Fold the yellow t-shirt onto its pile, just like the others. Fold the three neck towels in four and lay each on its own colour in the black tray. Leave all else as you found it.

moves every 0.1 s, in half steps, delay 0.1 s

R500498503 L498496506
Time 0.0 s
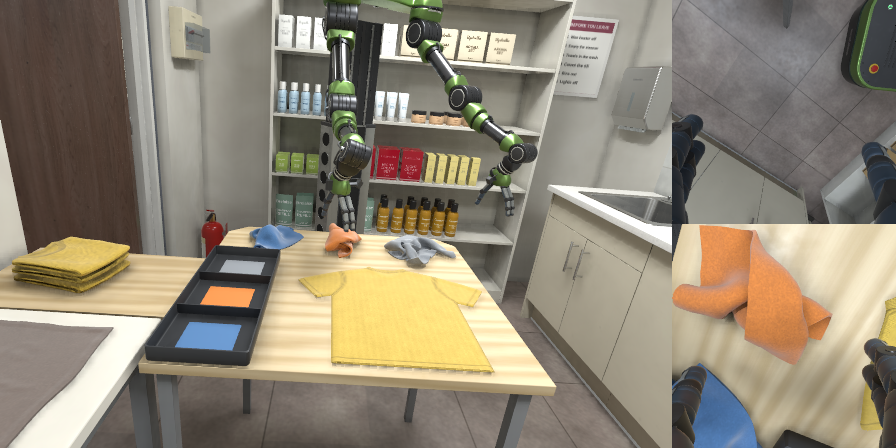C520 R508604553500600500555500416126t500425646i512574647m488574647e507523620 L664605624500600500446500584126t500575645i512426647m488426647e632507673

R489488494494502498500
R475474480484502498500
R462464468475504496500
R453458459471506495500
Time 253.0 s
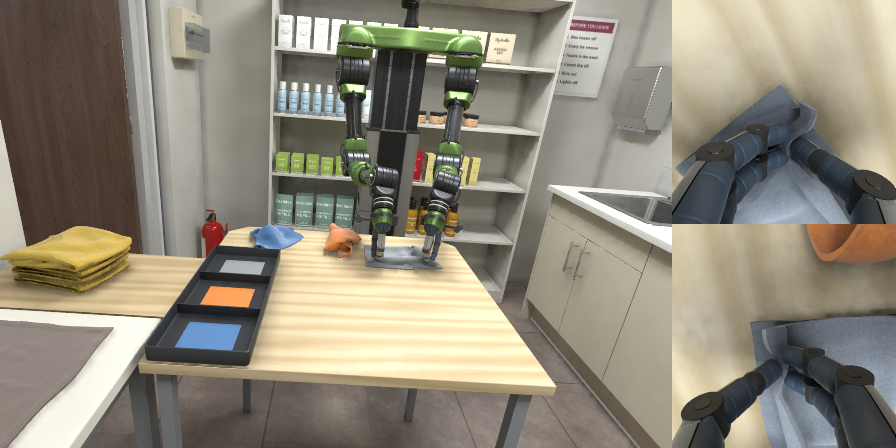C520 R542624533500600500500500600000t500489646i512506647m488506647e526574635 L583625536501600500450500413000t500513644i512497646m488498646e615571635

hold
hold
R498502503
hold
hold
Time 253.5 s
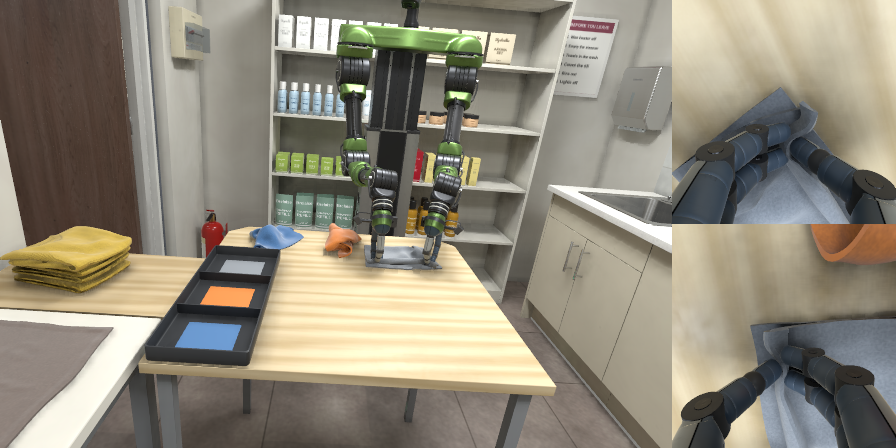C520 R542625533500600500500500600000t500489646i512506647m488506647e525574635 L584626536500600500450500413000t500513644i512497646m488498646e615572635

R497500500t500524486i500482490m500481490 L502500501t500480490i500515491m500515491
R498498499t500509494i500496496m500496496 L500500500t500492496i500501497m500500497
R497496498t500491499i500513499m500513499 L500498497t500507500i500484500m500483500
R500494497t500485500i500519500m500518500 L498498496t500513502i500480501m500481501
R500494497t500482500i500520500m500519500 L498496496t500515503i500479501m500478501
R501492498t500490500i500511500m500511500 L497494498t500509502i500489501m500488501
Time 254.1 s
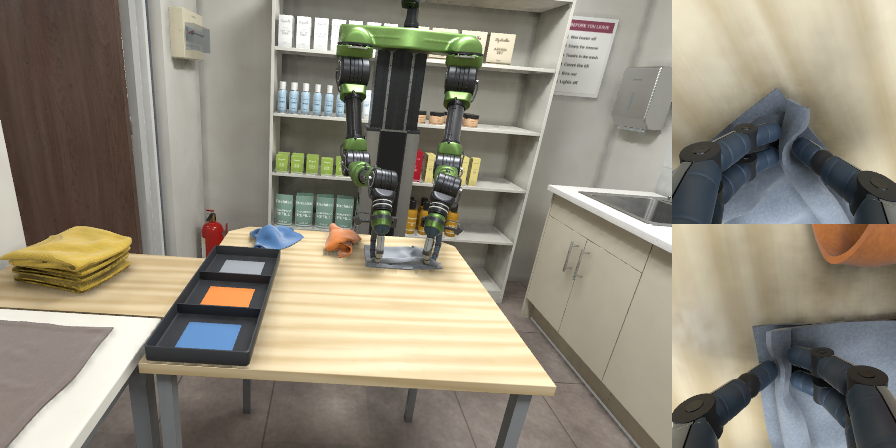C520 R542625532500600500500500600015t500483645i512515646m488516646e525574635 L584626535500600500450500413016t500518644i512485646m488486646e615571635

R501494498t500497500i500504500m500504500 L498494499t500503500i500496500m500495500
R500494500
Rm500499500 Lt500499500
Ri500499500
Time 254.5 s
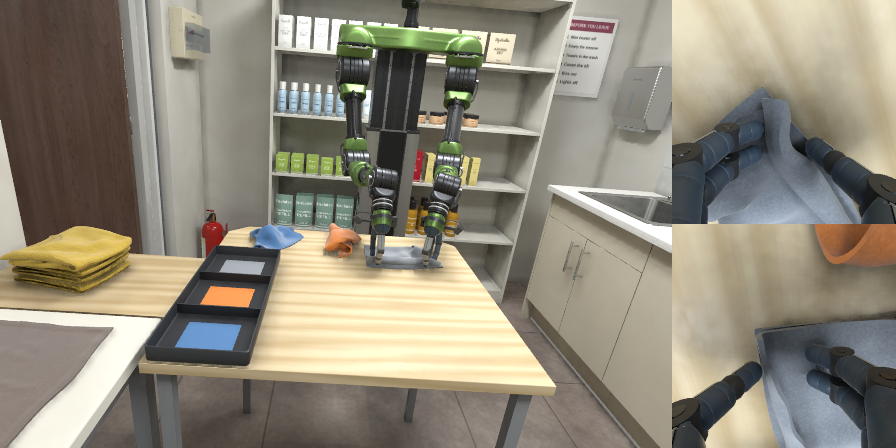C520 R542625531500600500500500600035t500473645i512526646m488526647e526574634 L583626535501600500450500413035t500527646i512475647m488475647e614571634

hold
hold
R496500502498504499500 L508500503
R492500501498508499500 L515504504500498500500
R489502501500510500500 L522506504
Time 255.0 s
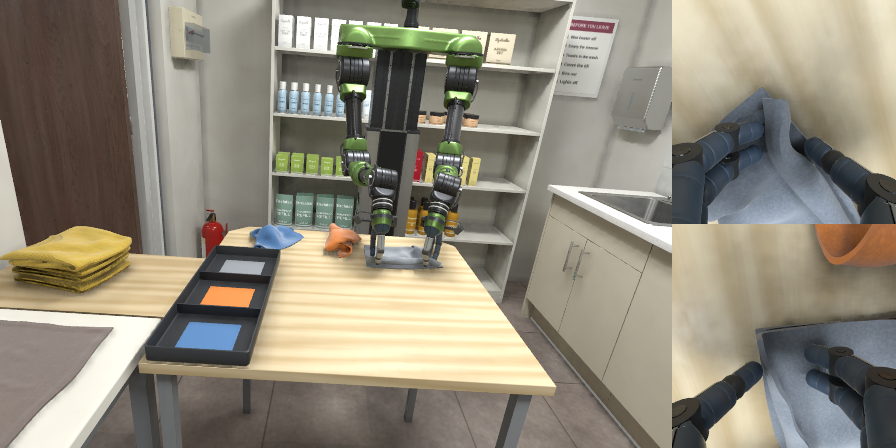C520 R542624531500600500500500600034t500474645i512525646m488525647e525574634 L583626535501600500450500413034t500526646i512475647m488475647e614571634

R487502500499510502500 L523506503
R492502501500508500500 L519504502500498500500
hold
hold
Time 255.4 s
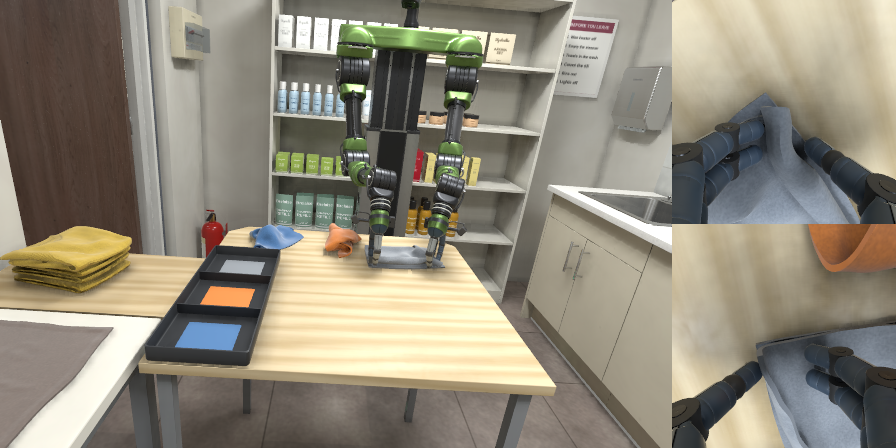C520 R540625531500600500505500600034t500474645i512525646m488525647e525574634 L586627535500600500451500413034t500526646i512475646m488475646e616571635

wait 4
L502500501
hold
hold
R500500497t500505500i500496500m500495500 L501500498t500494499i500504500m500504500
R500500493 L499500494
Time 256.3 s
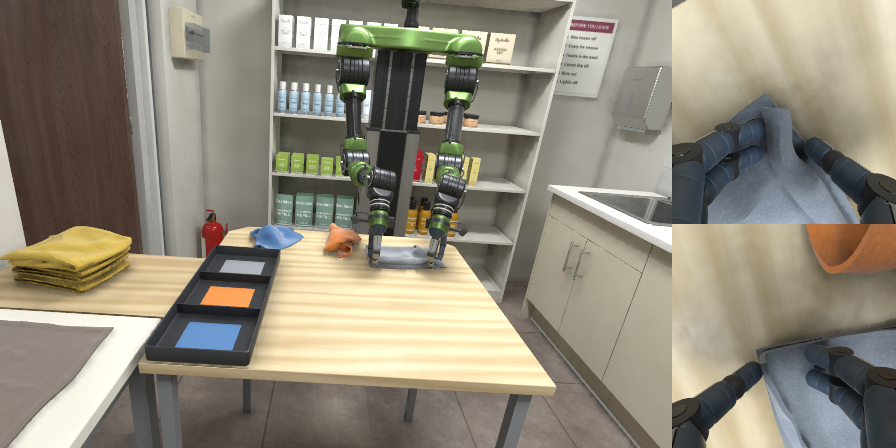C520 R539625531500600500506500600034t500474645i512525646m488525647e525574634 L587627535501600500452500412033t500526646i512475646m488475646e616571634

R499498489i500496500m500495500 L499500492t500495500i500505500m500504500
R500498487t500505500i500496500m500495500 L497500490t500496500i500505500m500504500
R500498487i500496500m500495500 L496500489t500496500m500504500
R501498488t500505500i500496500m500495500 L496498489t500495500i500505500m500504500
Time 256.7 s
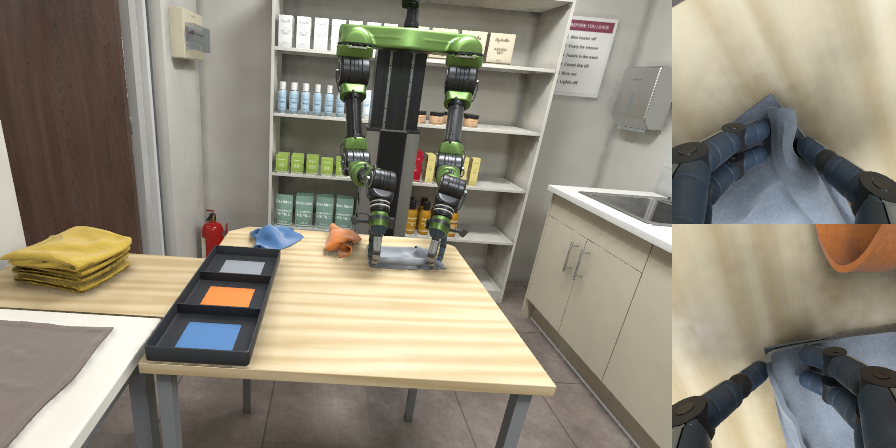C520 R539625529500600500506500600022t500480645i512520646m488519647e525573632 L587627533501600500452501413022t500519645i512480646m488480646e616571633

Rt500505500i500496500m500495500 Lt500496500i500505500m500504500
R501498496t500505500i500496500m500495500 Lt500496500m500504500
Rt500505500i500496500m500495500 Lt500495500i500505500m500504500
R500498500t500505500i500496500m500495500 Li500505500m500505500
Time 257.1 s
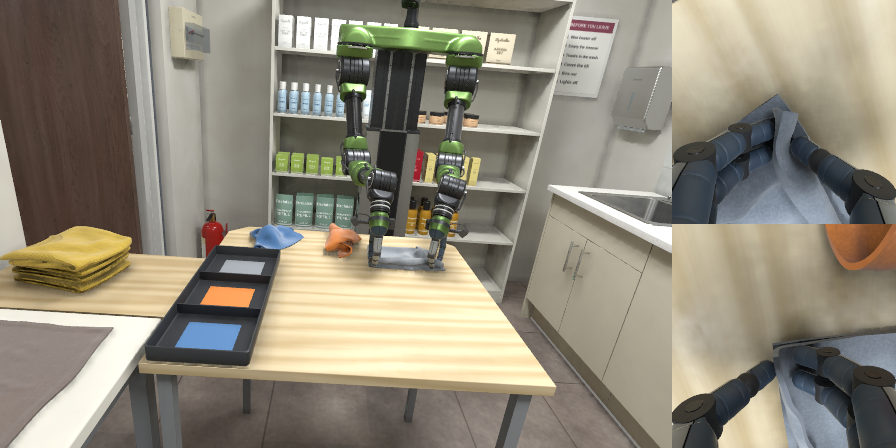C520 R540625528500600500506500600011t500486645i512515646m488513647e525572631 L586627532501600500452501413012t500514645i512485646m488484646e615570632

Rt500505500i500496500m500495500 Lt500495500i500505500m500505500
Rt500505500i500496500m500495500 Lt500495500i500505500m500505500
Rt500505500i500496500m500495500 Lt500495500i500505500m500505500
Rt500505500i500495500m500494500 Lt500494500i500506500m500505500
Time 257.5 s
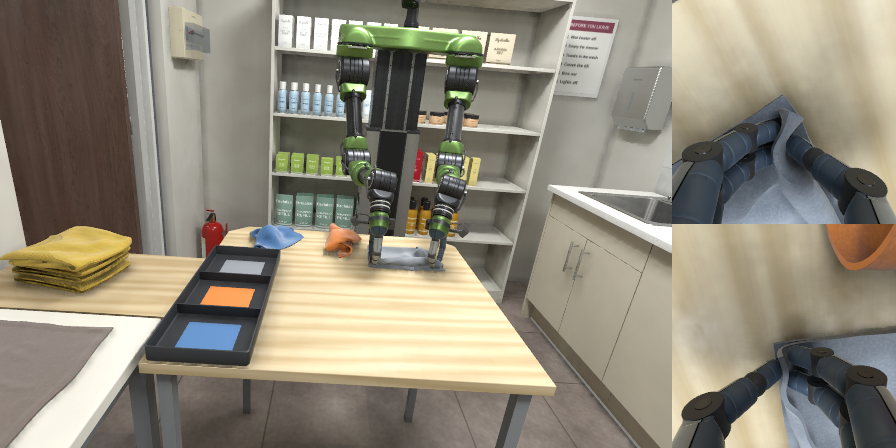C520 R539625528500600500506500600001t500491646i512511646m488508647e525572631 L586627532501600500452500413004t500510646i512489647m488488647e615570632

Rt500505500i500495500m500494499 Lt500493499i500507499m500506499
Rt500507499i500495500m500493499 Lt500498499i500505499m500507499
Rt500502499i500494500m500495499 Li500503498m500507499
Ri500493499m500496498 Lm500508499
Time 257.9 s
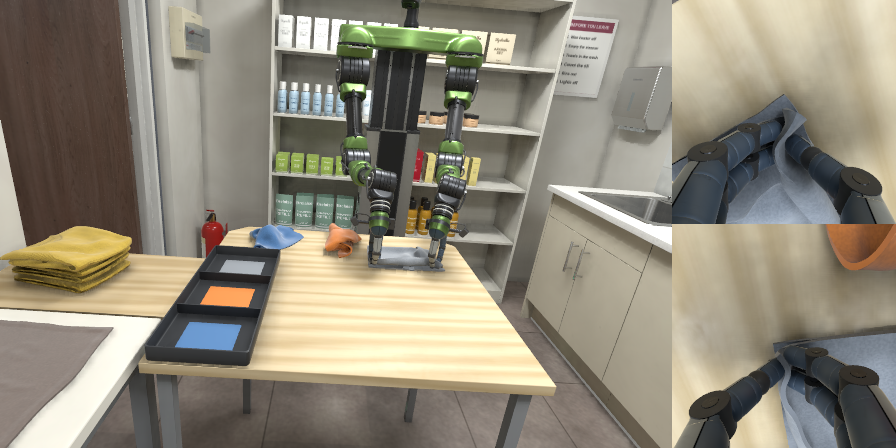C520 R539625528500600500506500600000t500493647i512508648m488507649e525572631 L586627532501600500452500413003t500510647i512490648m488491648e615570632

Ri500492499 Li500502499m500508499
R500496503t500511496i500494497m500491496 L500500500t500493498i500504499m500505498
R500494503t500520491i500488494m500484493 L500498500t500485493i500510496m500510494
Rt500527484i500482489m500478489 Lt500477488i500517492m500517491
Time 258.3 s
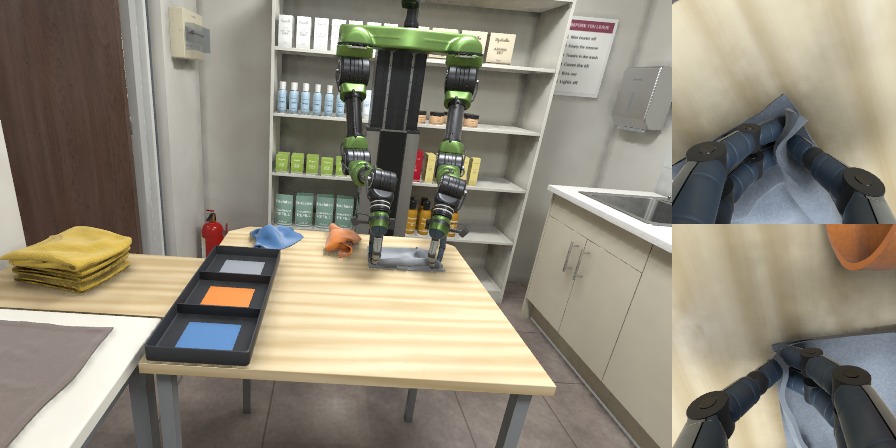C520 R539625528500600500506500600000t500492647i512505648m488506648e525572631 L586627532501600500452500413002t500510647i512490647m488493648e615570632

Rt500528482i500480488m500476487 Lt500472483i500522489m500522488
Rt500527483
Li500520490
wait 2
R501480506 L501480506
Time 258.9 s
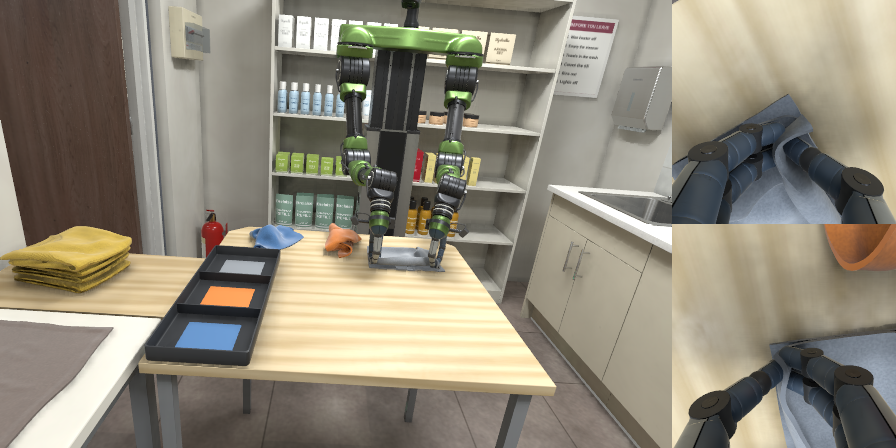C520 R539625528500600500506500600000t500494646i512504647m488505648e525572631 L586626532501600500452500413000t500508645i512492646m488493647e615569632

R500462513 L503462510
R499448517 L503446515
R496442522 L504440518
R497440523 L504438518
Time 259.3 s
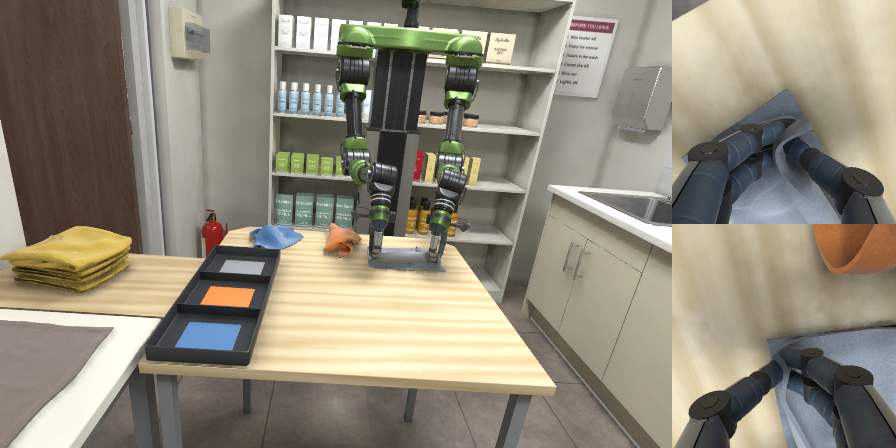C520 R539619529500600500506500600000t500494646i512504647m488505648e525573632 L587621533501600500452500413000t500507645i512493646m488494647e615570633

R497438523 L503438512
R498428519499502502500 L502428507
R502418514496502502500 L503418500497498500500
R503410510496504502500 L502408494494498501500
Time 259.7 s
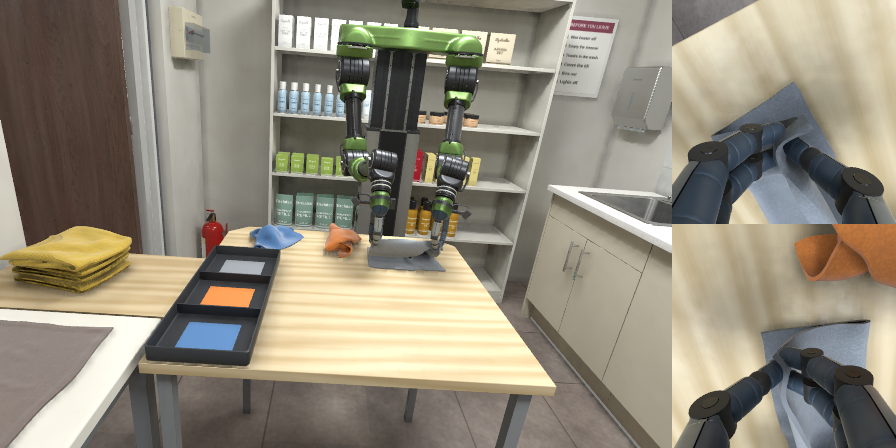C520 R539610532500600499507501600000t500494646i512504647m488505648e525574633 L587611535500600500452500412000t500507645i512493646m488494647e616571633

R504406505494504501500 L503404492494498501500
R503404502494504501500 L502402491494498501500
R503404502494502501500 L502402491494498501500
R503404502494502501500 L502402491494500501500
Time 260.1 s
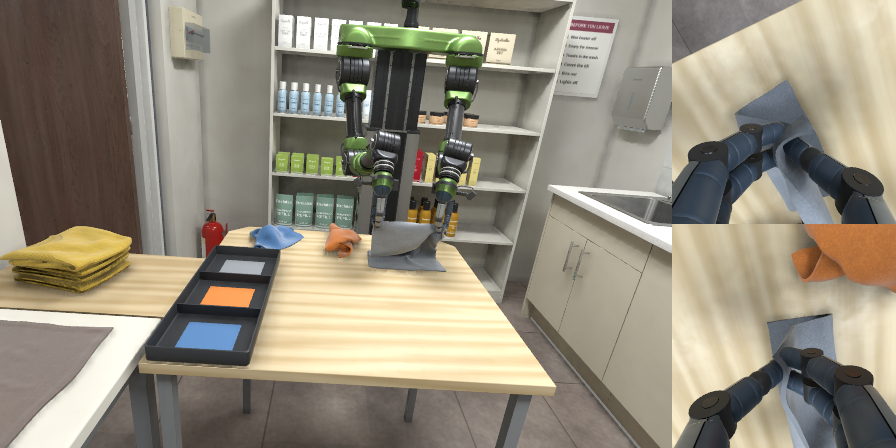C520 R539595533500600496509504600000t500494646i512504647m488505648e526573632 L587597533500600497453497412000t500508645i512493646m488494647e615569631

R504404501494502501500 L502400491493500502500
R504406495494504501500 L502404484493500502500
R504408488493504502500 L503408477493500502500
R505410481493504502500 L499412469494500501500
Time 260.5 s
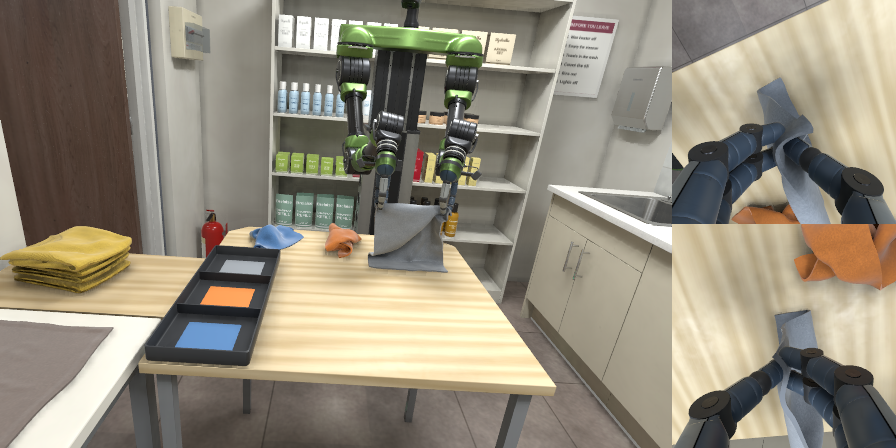C520 R540581532499600493510507599000t500494646i512504647m488505648e527570628 L587582531499600493453493412000t500507645i512493646m488494647e614566627

R504412478 L497412465494500501500
R503412477494504501500 L498412463494500501500
R501410478494504501500 L501412466494500501500
R500410477494504501500 L503410467492500501500
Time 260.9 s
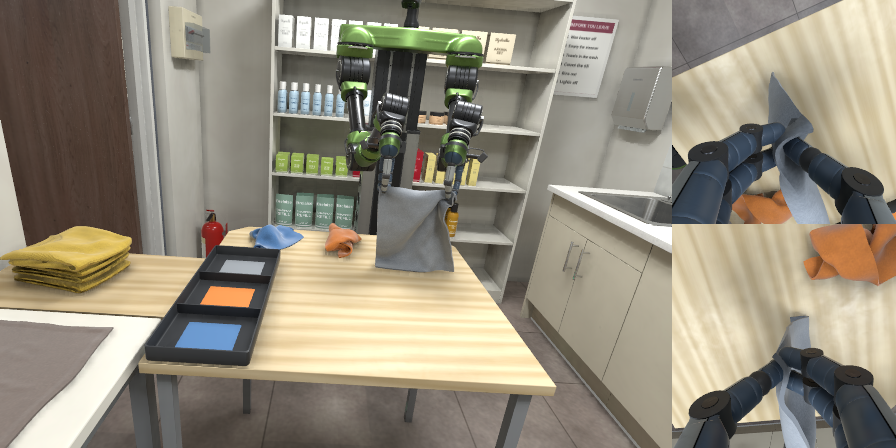C520 R540567528498599490512510599000t500494646i512504647m488505648e529565621 L587569525499600490453491412000t500507645i512493646m488494647e613560620

R500414477494502501500 L505414471
R501436483494502501500 L503436480494500501500
R500462490
L501484496
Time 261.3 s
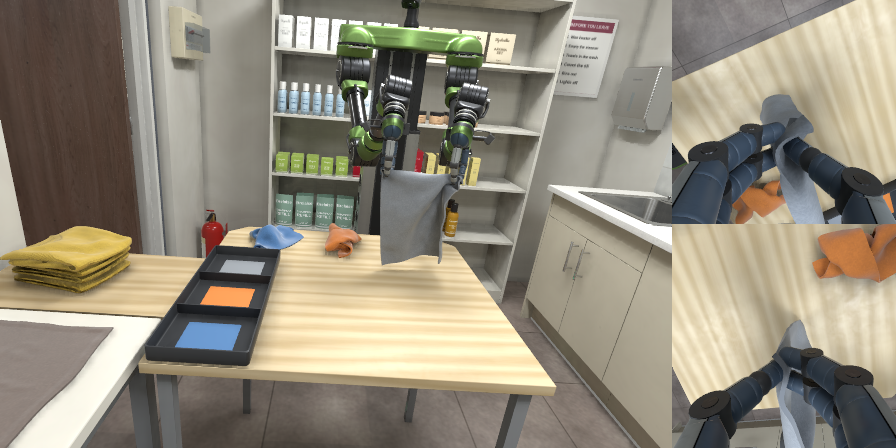C520 R540555525498599487513513598000t500494646i512504646m488505648e531559614 L588557520498599487453488413000t500507645i512493646m488494647e612553613

hold
hold
hold
hold
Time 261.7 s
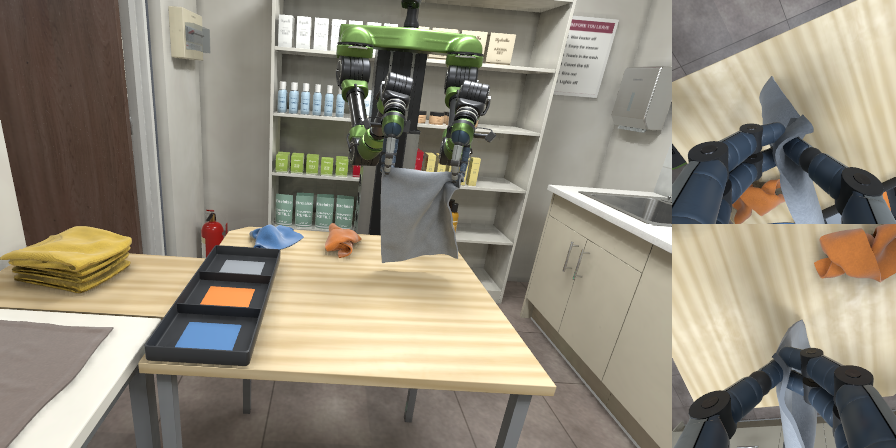C520 R540554524497599486513514598000t500494646i512504646m488505648e531558613 L588555520498599487453487413000t500507645i512493646m488494647e612552612

hold
hold
hold
hold
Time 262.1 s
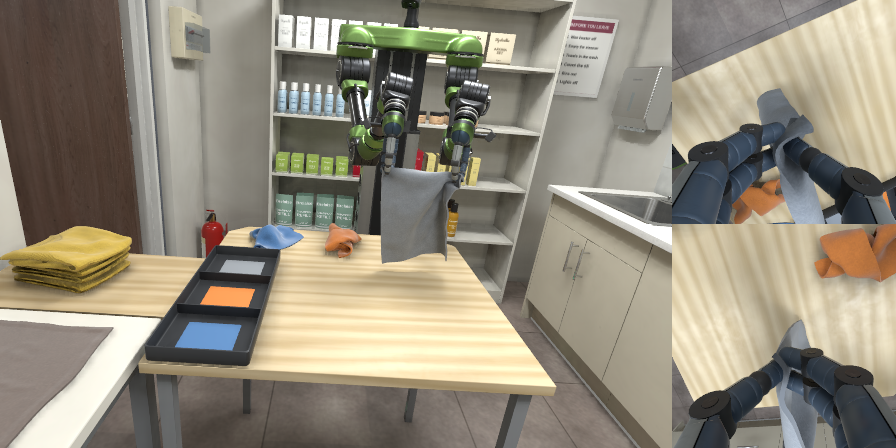C520 R540554524497599486513514598000t500494646i512504646m488505648e531558613 L588555520498599486453487413000t500507645i512493646m488494647e612552612

hold
hold
hold
hold
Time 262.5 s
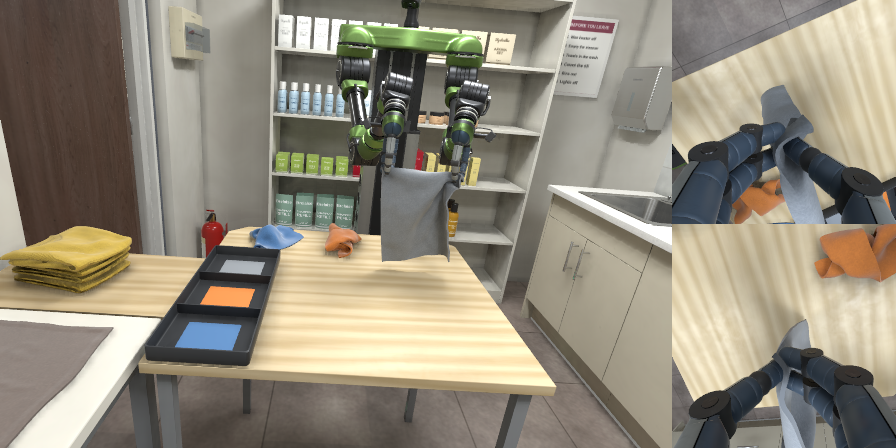C520 R540554524497599486513514598000t500494646i512504646m488505648e531558613 L588556520498599486453487413000t500507645i512493646m488494647e612552612

hold
hold
hold
hold
